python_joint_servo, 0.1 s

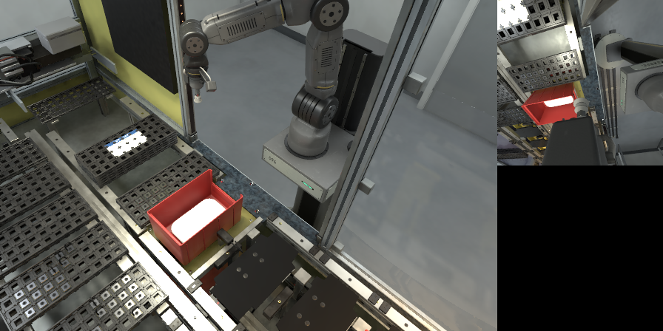R joints -1 0 -35 107 0 72 56, 374 -213 270, 0 0 -100, -100 0 0, 40. Torso joints 590. Base. Camera 887 472 922, -50 -45 -74, -70 71 4
arm.servo_j([-0.024, -0.005, -0.616, 1.876, -0.004, 1.265, 0.977])
arm.gripper.move(0.040)
torso.move(0.590)
base.move(0.000, 0.000, 0.000)

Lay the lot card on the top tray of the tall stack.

arm.servo_j([-0.012, -0.135, -0.612, 1.934, -0.081, 1.316, 0.988])
